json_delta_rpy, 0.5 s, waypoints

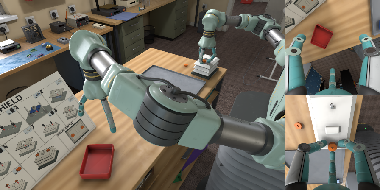R 456 -391 106, 0 0 -100, -79 62 0, 34, tips 0 -25 147, 21 13 146, -22 13 147. L 579 328 220, 0 0 -100, 0 -100 0, 142, tips 0 82 147, 71 -41 147, -71 -41 147. Base. Camera 207 631 655, 45 -64 -62, -84 -54 -5

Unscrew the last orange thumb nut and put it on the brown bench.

{"right": {"position": {"x": -0.4, "y": 0.5, "z": 0.2}, "rotation": {"roll": 0.0, "pitch": 0.1, "yaw": -74.4}, "thumb": {"thumb_x": 0.0, "thumb_y": -0.7, "thumb_z": -0.3}, "index": {"index_x": 0.1, "index_y": 0.0, "index_z": 0.0}, "middle": {"middle_x": -0.3, "middle_y": 0.2, "middle_z": -0.6}}, "left": {"position": {"x": -0.1, "y": -0.1, "z": 0.9}}, "base": {"forward": 0.2, "left": -0.2, "turn_left": 0.0}}
